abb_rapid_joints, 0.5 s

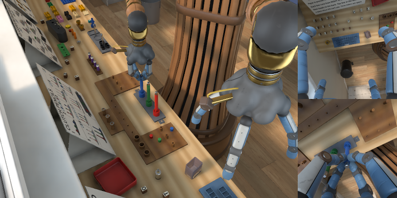R joints -79 -21 45 105 15 -90 -126, 431 -141 139, 0 1 -100, -95 32 1, 9, tips 0 -15 178, 14 -1 178, 0 14 179, -15 0 178. L joints 7 51 3 61 -2 -113 80, 848 359 481, 0 0 -100, 0 -100 0, 195, tips 0 110 179, 110 0 179, 0 -110 179, -110 0 179. Torso joints 632. Camera 1302 361 1020, -61 -33 -72, -45 89 -2
T_ROB_R: MoveAbsJ [-78.5,-20.5,45.3,105.1,14.8,-90.0,-126.0], vmax, fine, tool0;
T_ROB_R: g_MoveTo 9.3;
T_ROB_R: Set_thumb [0.0,-14.6,178.2];
T_ROB_R: Set_index [13.8,-0.6,178.2];
T_ROB_R: Set_middle [0.3,14.3,178.6];
T_ROB_R: Set_ring [-15.3,-0.1,178.5];
T_ROB_L: MoveAbsJ [7.4,51.5,2.6,61.5,-2.2,-112.8,80.1], vmax, fine, tool0;
T_ROB_L: g_MoveTo 195.4;
T_ROB_L: Set_thumb [0.0,109.8,178.8];
T_ROB_L: Set_index [109.8,0.0,178.8];
T_ROB_L: Set_middle [0.0,-109.8,178.8];
T_ROB_L: Set_ring [-109.8,0.0,178.8];
Set_torso [632.3];

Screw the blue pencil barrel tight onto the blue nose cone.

T_ROB_R: MoveAbsJ [-63.0,-16.1,35.9,105.1,9.5,-91.8,-72.3], vmax, fine, tool0;
T_ROB_R: g_MoveTo 0.0;
T_ROB_R: Set_thumb [0.0,-5.4,173.1];
T_ROB_R: Set_index [0.8,0.5,170.5];
T_ROB_R: Set_middle [-0.2,-0.2,170.4];
T_ROB_R: Set_ring [-1.0,-0.5,170.6];
T_ROB_L: MoveAbsJ [7.4,51.6,2.6,61.4,-2.3,-112.8,80.1], vmax, fine, tool0;
